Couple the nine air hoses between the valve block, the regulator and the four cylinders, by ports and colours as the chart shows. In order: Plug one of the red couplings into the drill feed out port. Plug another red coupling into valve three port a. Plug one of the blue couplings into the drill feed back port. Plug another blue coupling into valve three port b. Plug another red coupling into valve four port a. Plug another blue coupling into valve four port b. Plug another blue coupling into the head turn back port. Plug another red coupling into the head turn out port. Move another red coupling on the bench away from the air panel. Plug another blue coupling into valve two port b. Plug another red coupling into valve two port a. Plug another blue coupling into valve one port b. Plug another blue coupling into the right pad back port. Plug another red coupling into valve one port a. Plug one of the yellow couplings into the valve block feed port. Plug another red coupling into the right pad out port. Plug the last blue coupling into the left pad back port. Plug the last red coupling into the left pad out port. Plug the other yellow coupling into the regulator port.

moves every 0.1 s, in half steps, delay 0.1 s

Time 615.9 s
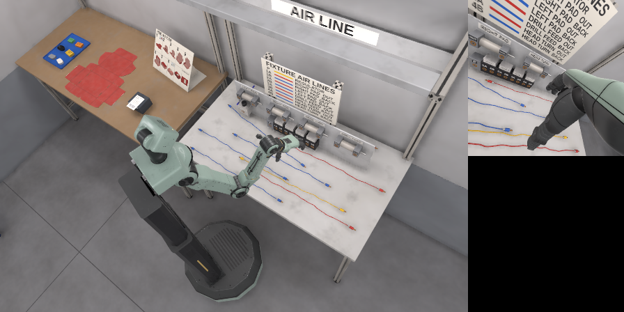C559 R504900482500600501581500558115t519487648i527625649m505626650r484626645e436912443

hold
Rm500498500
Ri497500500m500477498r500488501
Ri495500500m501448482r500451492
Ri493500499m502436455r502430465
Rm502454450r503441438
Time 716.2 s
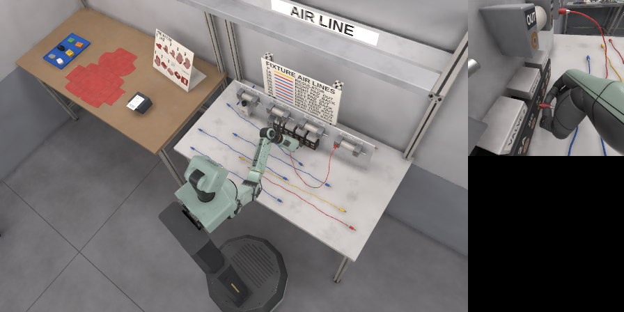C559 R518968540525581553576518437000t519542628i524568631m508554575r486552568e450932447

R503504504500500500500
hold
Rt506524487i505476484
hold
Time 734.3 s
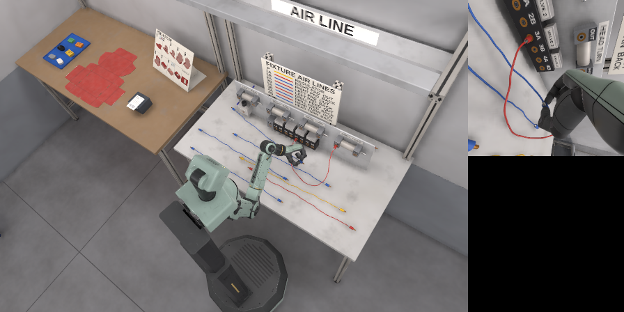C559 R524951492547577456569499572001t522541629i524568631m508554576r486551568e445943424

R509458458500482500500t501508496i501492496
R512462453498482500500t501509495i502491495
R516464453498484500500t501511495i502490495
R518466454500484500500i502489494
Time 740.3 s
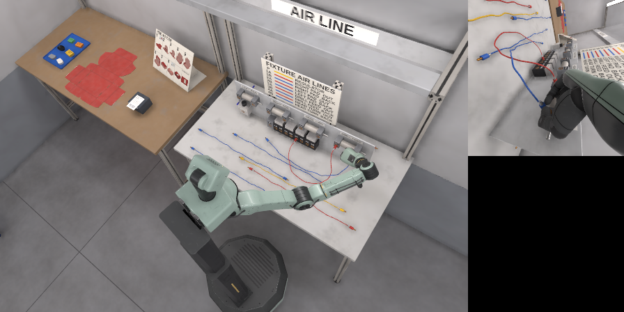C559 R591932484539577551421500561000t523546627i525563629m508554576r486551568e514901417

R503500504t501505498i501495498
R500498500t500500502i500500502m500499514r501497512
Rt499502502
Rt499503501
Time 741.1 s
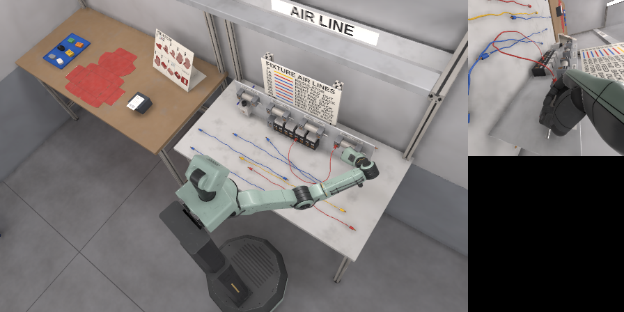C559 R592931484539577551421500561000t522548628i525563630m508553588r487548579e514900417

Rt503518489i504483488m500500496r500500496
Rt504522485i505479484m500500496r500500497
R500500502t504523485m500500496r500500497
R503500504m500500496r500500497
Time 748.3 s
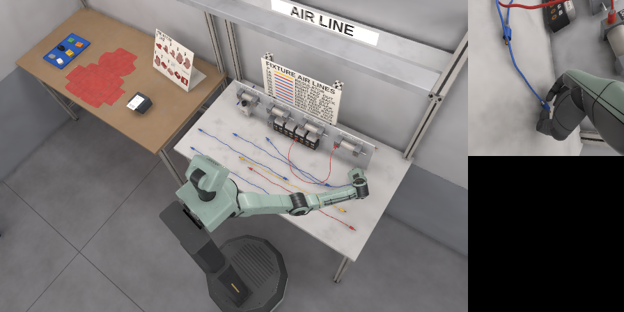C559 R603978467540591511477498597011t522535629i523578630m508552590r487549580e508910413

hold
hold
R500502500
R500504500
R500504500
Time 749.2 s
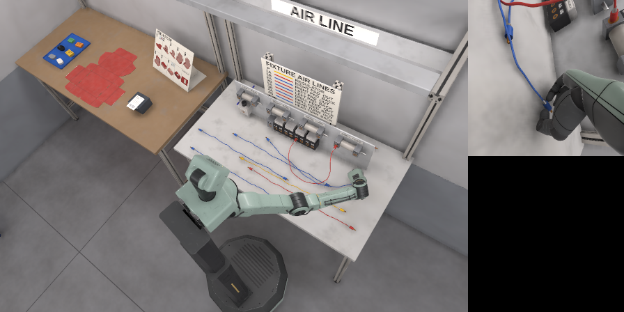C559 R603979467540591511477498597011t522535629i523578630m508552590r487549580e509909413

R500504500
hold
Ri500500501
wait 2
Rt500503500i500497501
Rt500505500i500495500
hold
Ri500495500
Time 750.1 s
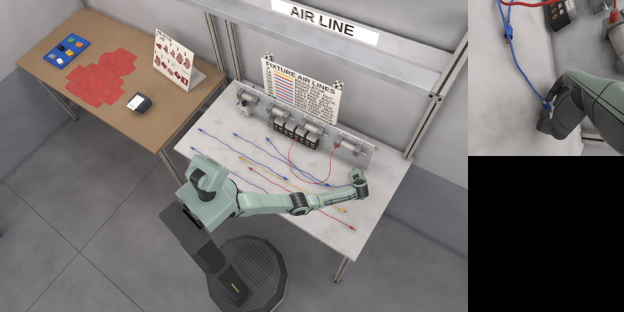C559 R603979467540591512477498597006t522538629i524575630m508552590r487549580e509909413

Ri500496500
Rt500501500i500496501
Rt500502500i500496501
Rt500504500i500496501
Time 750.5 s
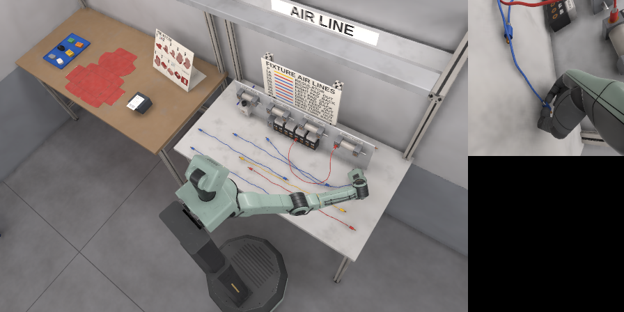C559 R603979468540591512477498597002t522540629i524570630m508552590r487549580e509909413

Rt500500499i500499500
Rt501502498i501498498m500500498r500500498
Rt501503498m500499496r500500496
Ri501497499
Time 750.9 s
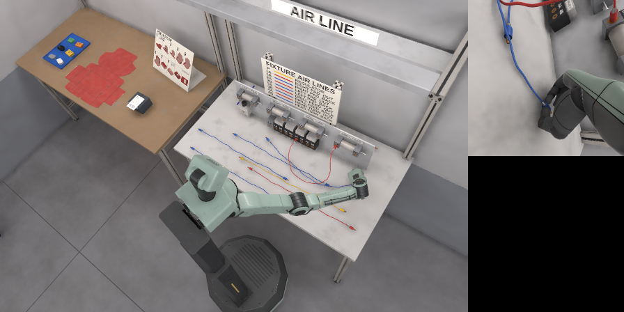C559 R603979467540591511477498597001t522540628i525569630m508552589r487549578e509909413

Rm500500496r500500496
Rt500503499m500500496r500500497
Rm500500496r500500497
Rm500500496r500501497
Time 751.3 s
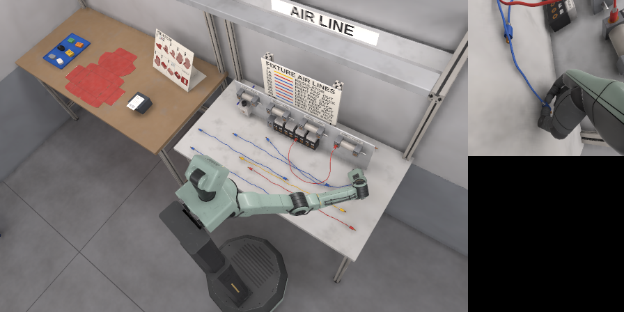C559 R603979467540591511477498597000t522541628i525569630m508552583r487549574e509909413

hold
R498502498t501506498i501494498m500501498r500501498
R498496498t501510496i501490496m500501498r500501498
R500492500t501511495i501489495m500501498r500501498
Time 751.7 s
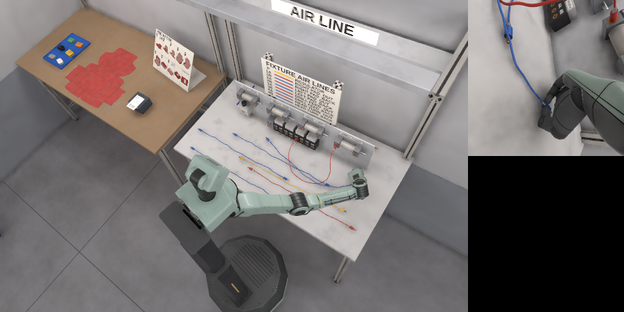C559 R602979467540591511477498597000t522541628i525569630m508552580r487550571e508910413

R500486502i501490495m500501497r500501498
R500484500t501507497i501493497r500501498
R500484500t501506498i501494497m500501498
R500484500
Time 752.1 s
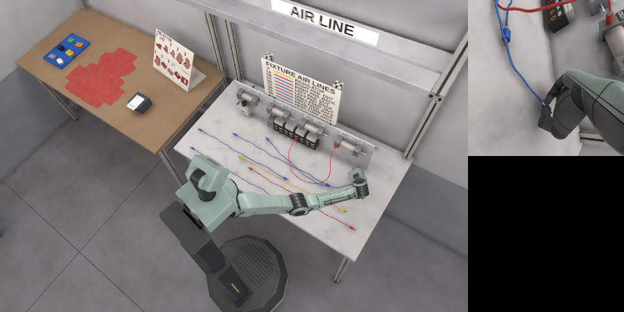C559 R603976467540591511477498597001t522541629i524568631m508554577r487551568e508910413

R500486500
R500488500
hold
hold
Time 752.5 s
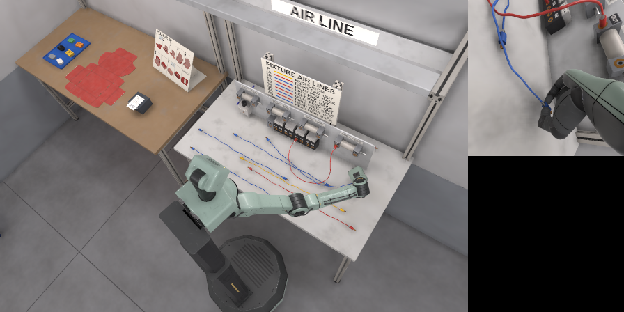C559 R603973467540591511477498597001t522541629i524568631m508554576r487551568e507911413

hold
R500498500
R500496498
R498496498
R498498498
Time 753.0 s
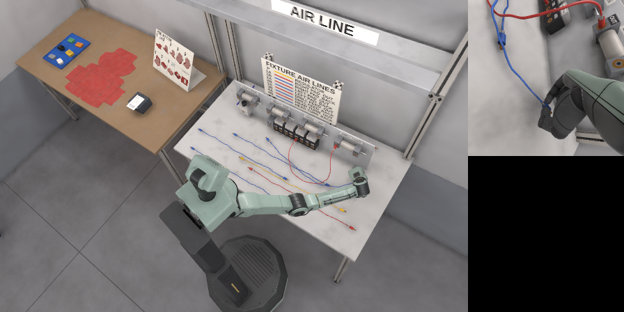C559 R603973467540591511477498597001t522541629i524568631m508554576r487551568e507911413

R498498498
R498496498
R498496498
R500496498
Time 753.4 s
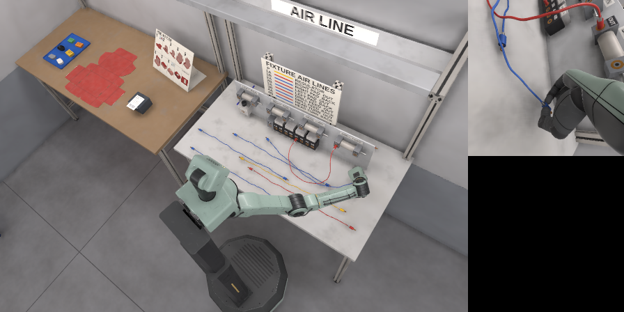C559 R602972467540591511477498597001t522541629i524568631m508554576r487551568e507912412

R500496498
R500496498
R498498498
R498496498
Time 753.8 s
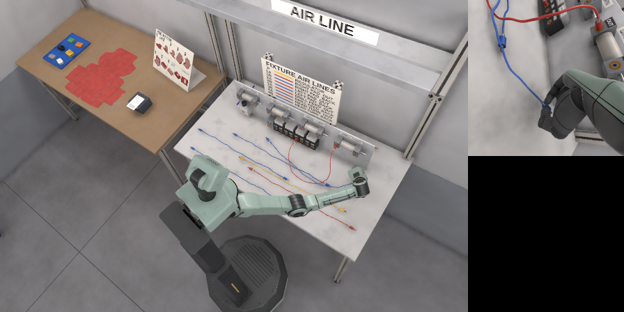C559 R602972466540591511477498597001t522541629i524568631m508554576r487551568e506912412

R498496498
R500496498
hold
hold
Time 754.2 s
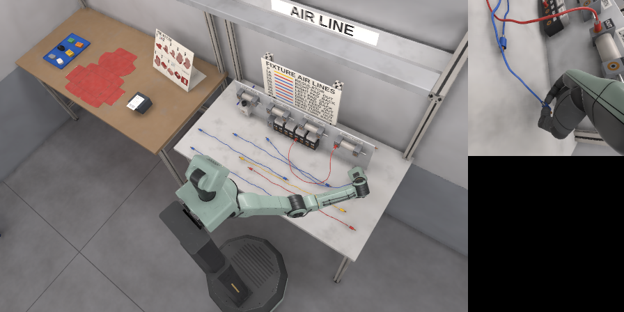C559 R602971466540591511477498597001t522541629i524568631m508554576r487551568e506913412

hold
R495492497500498500500
R490484492500496500500
R487476486500492500500
R483470485500488500500
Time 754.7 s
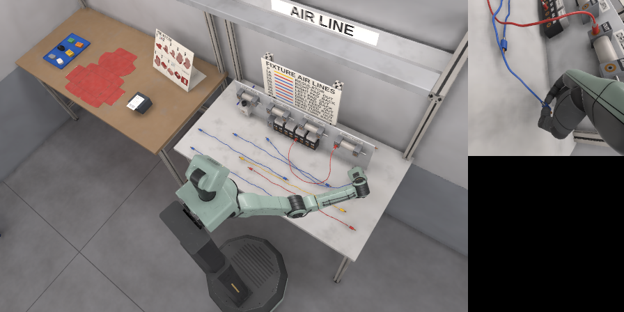C559 R600969465540591512474498597001t522541629i524568631m508554576r487551568e505914411

R479462483498484500500t502507497i501493496
R475456486498482502500t502509496i502492495
R476450490498482502500t502510496i502491495
R477450494498480500500t502511495i502489494
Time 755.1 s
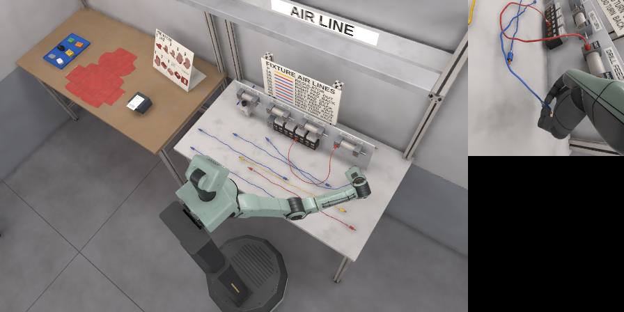C559 R595960462538591516463499593001t522541629i525568631m508554576r487551568e505915409

R478448500500480500500t502513494i502488493
R479448506500480502500t502514493i502487492
R480450512501478504500
R481452518501476506500
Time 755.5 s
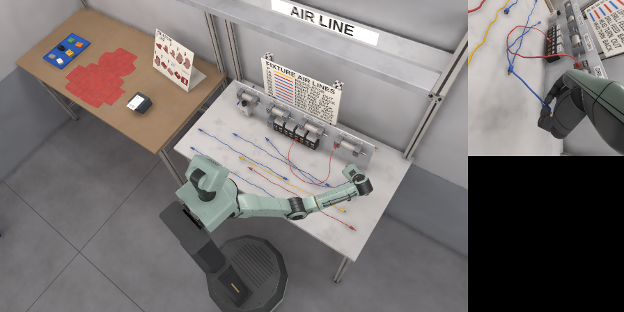C559 R590948462536591522449499586001t523541629i524568631m508554576r487551568e507912410

R479454522501476506500
R478456524503478506500
R478456526503478506500t502512494i503489493
R480458528501476506500t501511495i502490494
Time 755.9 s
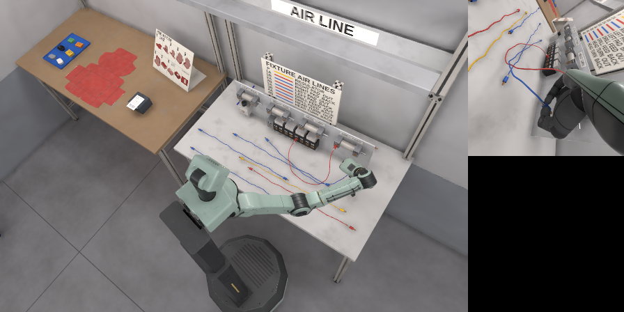C559 R585938467528591529435496576001t523541629i524568631m508554576r487551568e512906413

R490470526501476506500t501509496i502491495
R500480526503478504500t501508497i501492496m500500499r500501499
R513490528503486504500t501509496i501491495
R520498531t501506497i501494496
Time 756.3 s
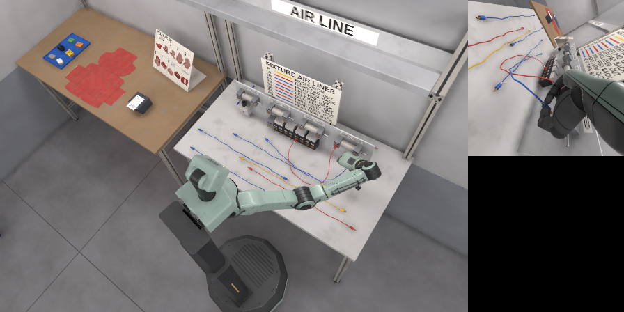C559 R583932474520592535423493563001t523541629i525568631m508554575r486552567e518894417

R519502525t501507497i501493496
R513502518t501509496i502492495
Rt501510495i502491495m500500501
R502500502500500498500t501509496i502492496
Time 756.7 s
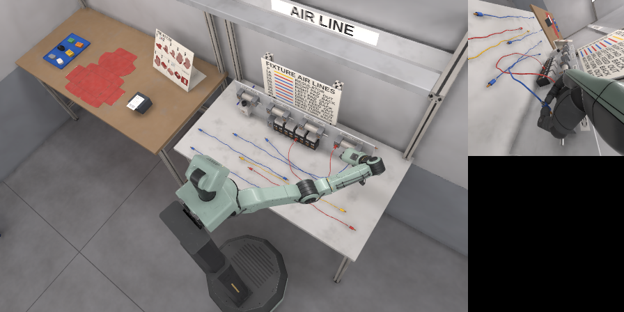C559 R587933479518592535423492563001t523541629i525568631m508554575r486552567e520887420

Rt501506497i501494497
Rt500506497
hold
hold
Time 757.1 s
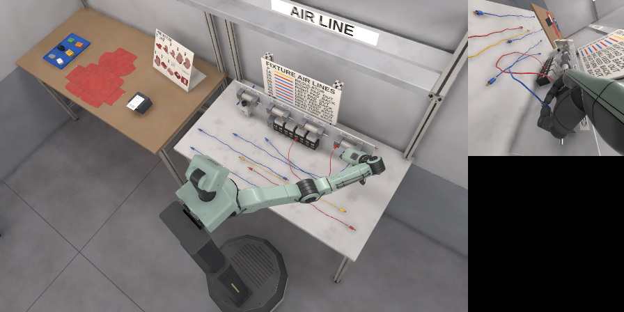C559 R587933479519592535422492563001t523541629i525568631m508554576r486552567e520888420

hold
hold
R498500500
R496500503 B501500498
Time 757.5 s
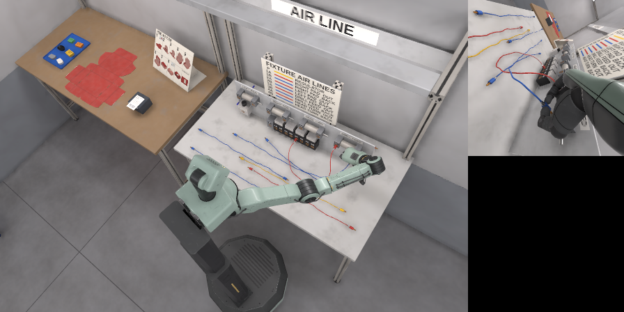C559 R587933479519592535422492563001t523541629i525568631m508554576r486552567e520888420

R494498503 B501500496
R492498503 B502500493
R489500506500498500500 B503500491
R487502508500496500500 B504500490
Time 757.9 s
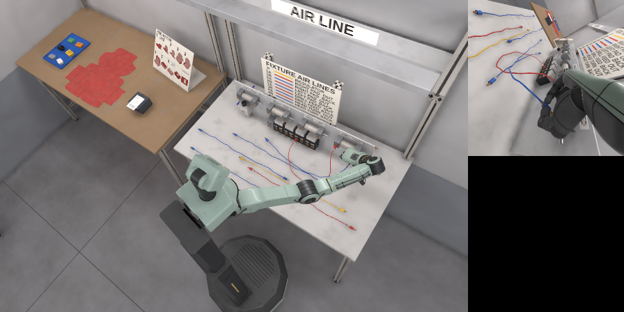C559 R588933478520592535423493564001t523541629i525568631m508554576r486552567e520890419

R484502513500496500500 B504500488
R479500518500496500500 B504500486
R477498520500496500500 B505500484
R473500523500494502500 B506500483
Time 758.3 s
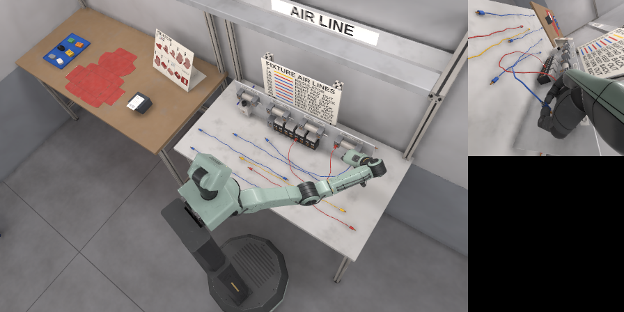C559 R589933475520592534424493564001t523541629i525568631m508554576r486552567e521893418

R470500527500494502500 B506500482
R469500532500494500500 B507500481
R465500532500492500500 B507500479
R463500533500492500500 B507500478
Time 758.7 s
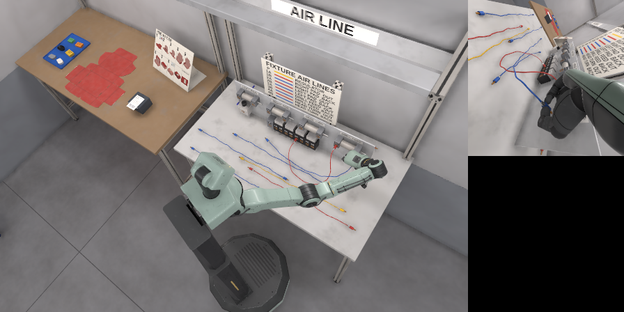C559 R590933474521592534425493565001t523541629i525568631m508554576r486552567e522898417

R463500535500492502500 B508500478
R462500539500492502500 B508500477
R461500543500490500500 B508500477
R458502542500490500500 B508500477
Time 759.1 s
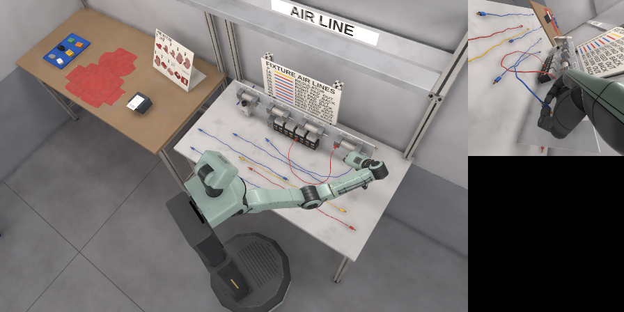C559 R591933472521592534425493566001t523541629i525568631m508554576r486552567e524902417

R456500542500492500500 B508500476
R458498542502492500500 B508500476
R458500542502490502500 B508500477
R459500544500490502500 B507500478
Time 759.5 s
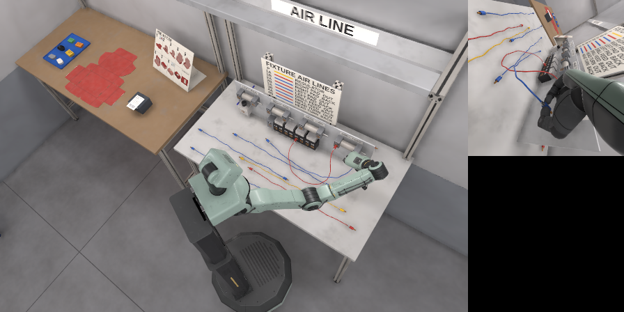C559 R591933472521592534425493566001t523541629i525568631m508554576r486552567e525906417

R461500543500490500500 B507500479
R461500543500490500500 B507500480
R464500541500492502500 B507500480
R466500538500492502500 B506500481
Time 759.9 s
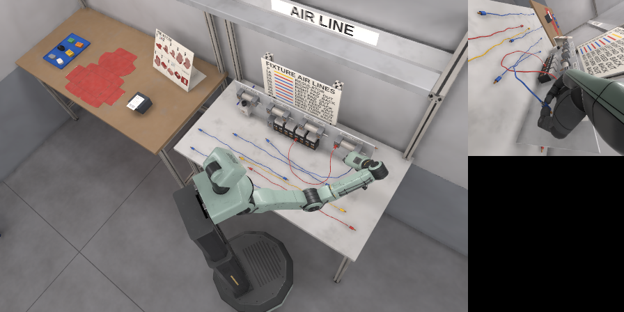C559 R590933473521592534425493566001t523541629i525568631m508554576r486552567e526909417

R468500536500492500500 B506500483
R467500534500492500500 B505500485
R469500534500494500500 B505500487
R473500531500494502500 B504500489
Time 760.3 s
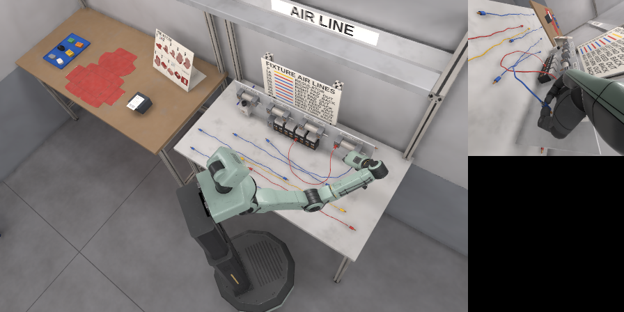C559 R590933474521592534424493565001t523541629i525568631m508554576r486552567e526911418

R478500526500494502500 B503500490
R483500521500496500500 B503500492
R485498519502496500500 B503500494
R487498517 B501500496
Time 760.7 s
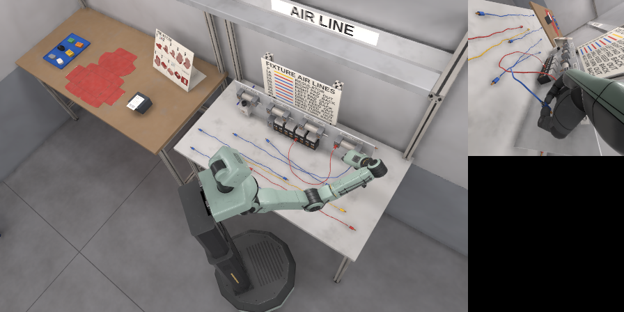C559 R589933475520592534424493565001t523541629i525568631m508554576r486552567e527912418

R492500514500498500500
R494500511500498500500
R495498507500498500500
R497500505
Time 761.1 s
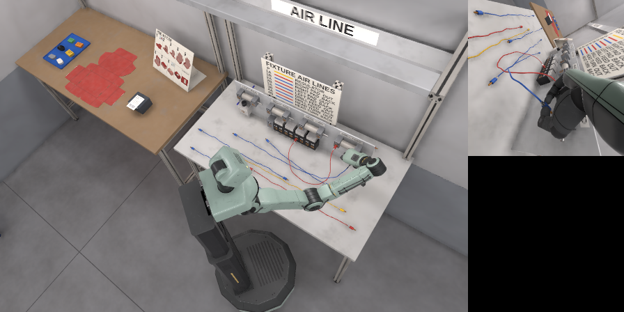C559 R587933478519592535423492564001t523541629i525568631m508554576r486552567e526912419

hold
hold
hold
R500500502
R501500504
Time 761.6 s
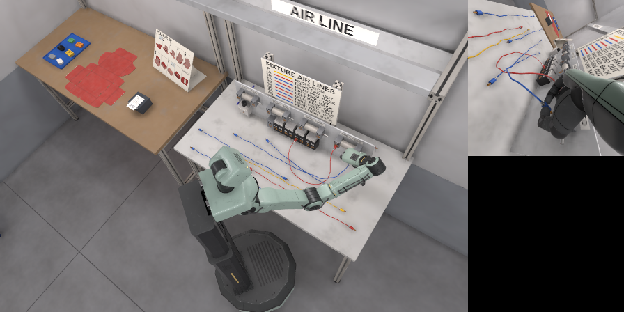C559 R587933478519592535423492563001t523541629i525568631m508554576r486552567e526912420

R503498506
R503498508
R504500510
R506500509
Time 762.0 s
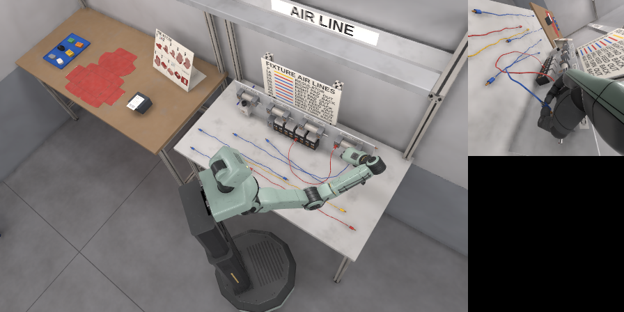C559 R588933480519592535423492563001t523541629i525568631m508554576r486552567e527911420

R506498509
R505498507498502500500
R503500506
R503500504
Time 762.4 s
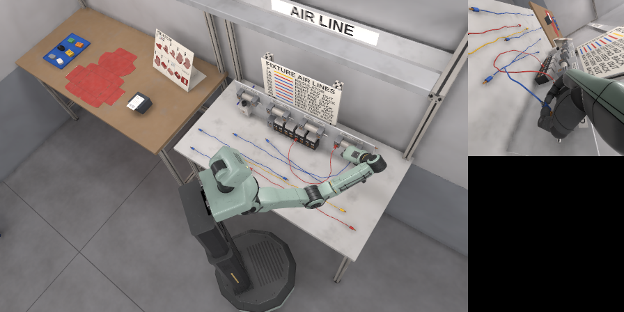C559 R589933481519592534423492564001t523541629i525568631m508554576r486552567e527910422

hold
hold
R500500500
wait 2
R502498502
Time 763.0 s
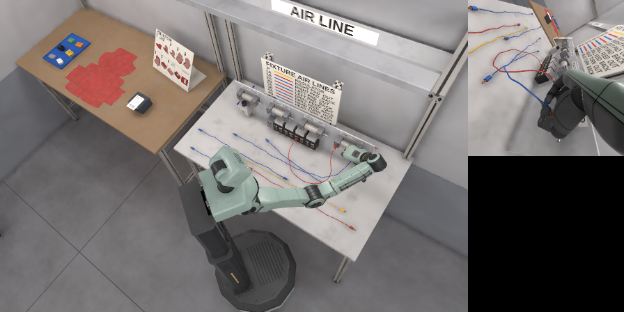C559 R589933482519592534424492564001t523541629i525568631m508554576r486552567e528910422

R503498504t501507497i501493496
R503500504
R503502504
hold
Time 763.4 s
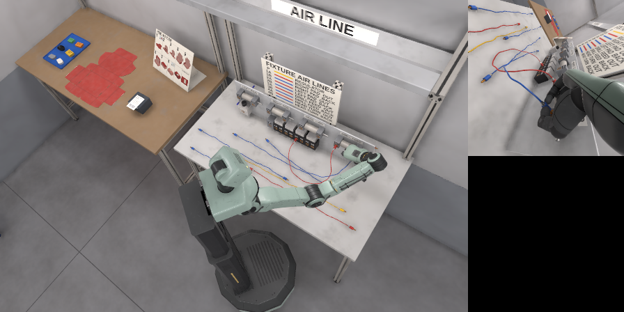C559 R590933483519592534424492564001t523541629i525568631m508554576r486552567e528909422

R500498502
R502498502
hold
R500500502
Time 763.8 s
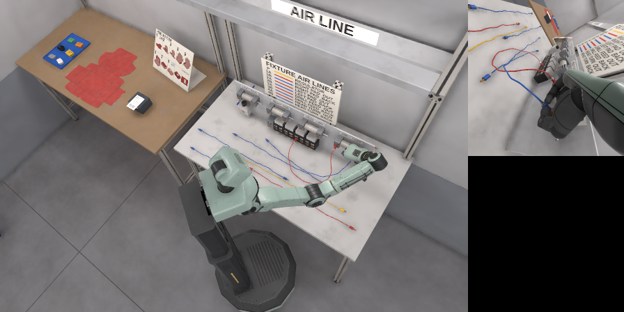C559 R590933483519592534424492564001t523541629i525568631m508554576r486552567e528908422

R501500504
hold
R502498502
R502498502
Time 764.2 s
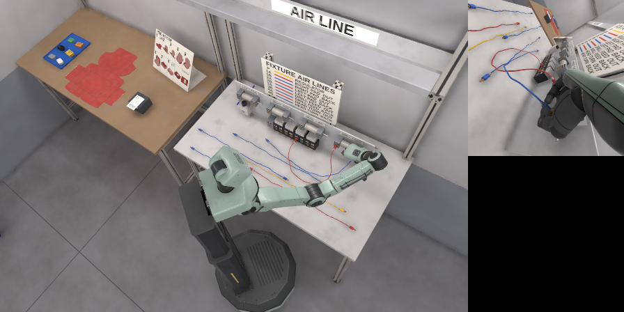C559 R591933484519592534423492564001t523541629i525568631m508554576r486552567e529908423

R502500502
R505500503t501508496i502492495r500499501
Rt501510495i502490494
R500500500t501511495i502489494
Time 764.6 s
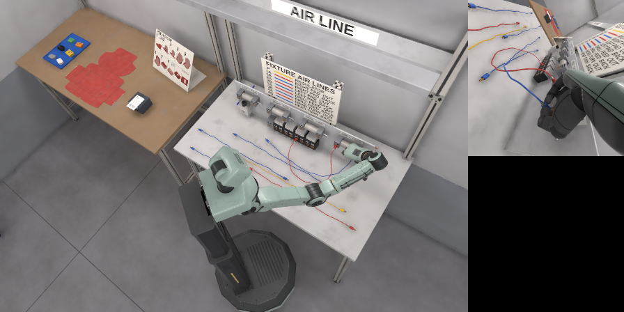C559 R591933484519592534423493564001t523541629i525568630m508554576r487552567e529908423

R500500500t501513494i502488493
hold
hold
hold
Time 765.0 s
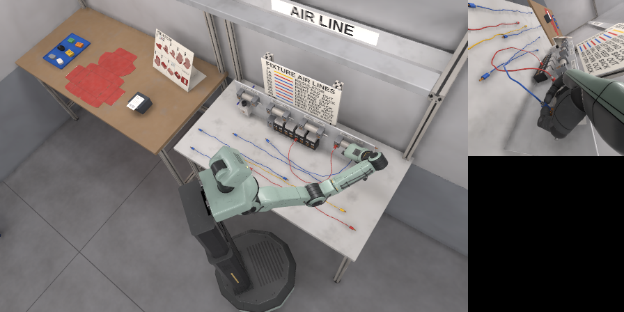C559 R591933484519592534424493564001t523541629i526568631m508554576r487551568e529908423

hold
Rt501512494
R500498500t501510495i501490494
Rt501511495i501489494
hold
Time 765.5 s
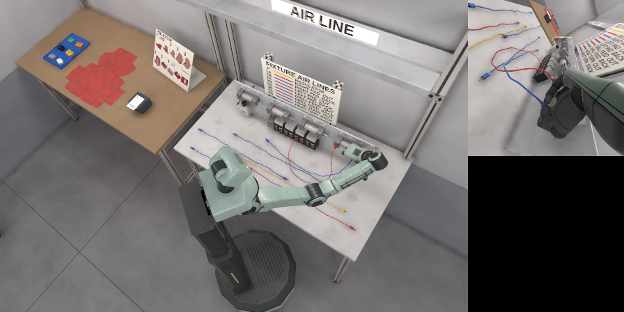C559 R591933484519592534424492564001t523541629i526568631m508554576r487551568e529908423

R502500502
hold
Rt501513494i501488493
R503500504t501515492i501485491
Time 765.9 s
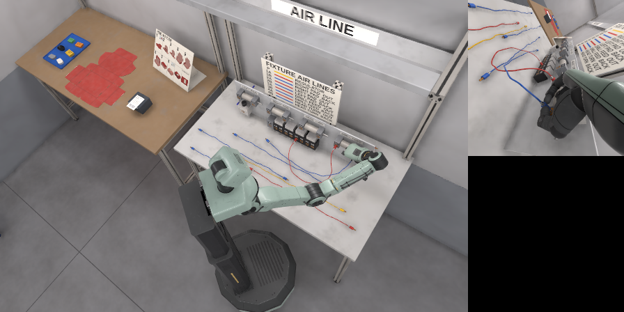C559 R591933484519592534424492564001t524541629i527568631m508554576r487551568e529907423

Rt501517491i501483490
R503500506t502520489i501481488
R503500508t503522488i502480486
R505498507t503524486i503477484
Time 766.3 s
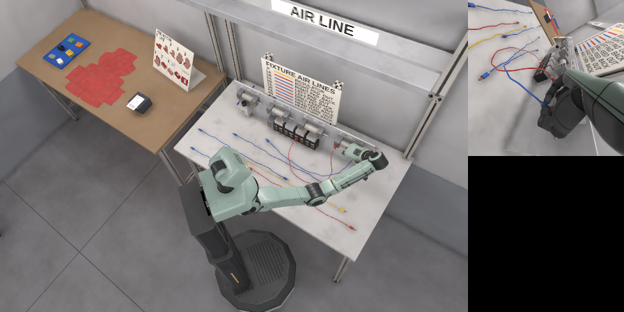C559 R591933484519592534423492564001t523541629i525568631m508554576r487551568e529907423

R505498507
R508500509t503524485
R508500509i504478484
R508500509500502500500
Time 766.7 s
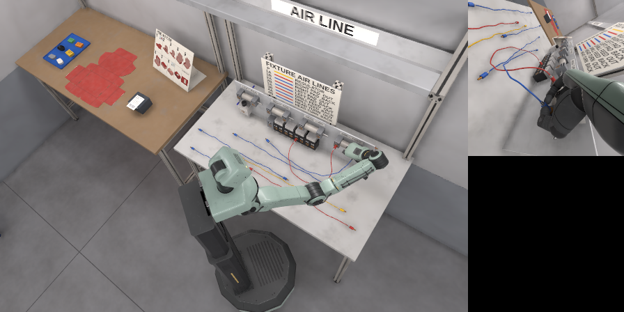C559 R592933485519592534423492564001t524541630i525568631m508554576r487551568e530906424

R510500510
R510500512
R510502510
R510500510500500500500
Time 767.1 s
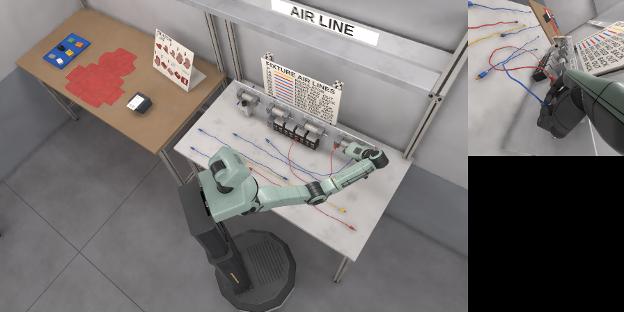C559 R592933486519592534424492564001t524541630i525568631m508554576r487551568e530906424

R512500512
R513500514
R515500516
R515500518
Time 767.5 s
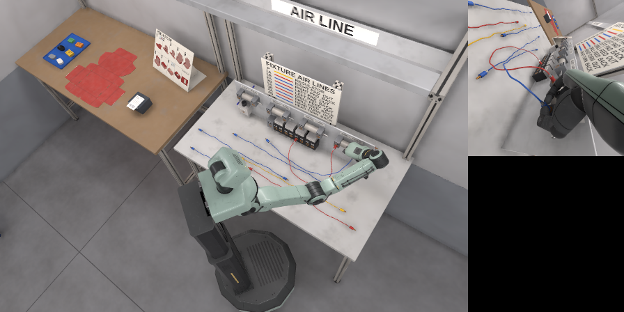C559 R592933486519592534423492564001t524541630i525568631m508554576r487551568e530905424

R518500519
R518500521
hold
R505506505498500500500
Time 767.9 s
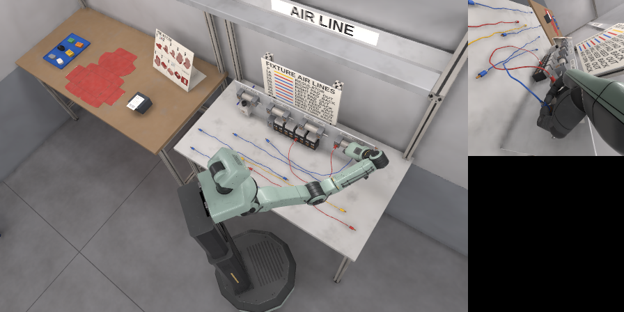C559 R592933486520592535423492563001t524541630i525568631m508554575r487551568e530905424

hold
hold
hold
hold
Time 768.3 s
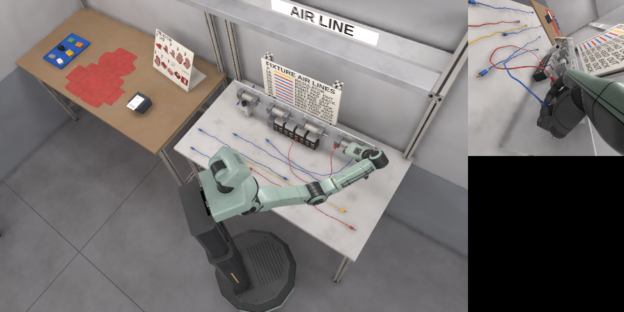C559 R592933486520591535422493563001t524541629i525568631m508554576r487551568e530906424

hold
R503504504
R502504502
R500504498
